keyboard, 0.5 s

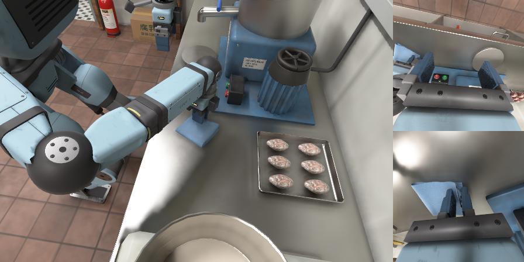R 37 557 478, -6 99 -9, 53 10 84, 15. L -77 403 674, 0 100 0, 14 0 99, 94. Camera 576, 4 80 60, 100 -5 0

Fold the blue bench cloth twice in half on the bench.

R> a8 r2 w7 i4 e2 l3
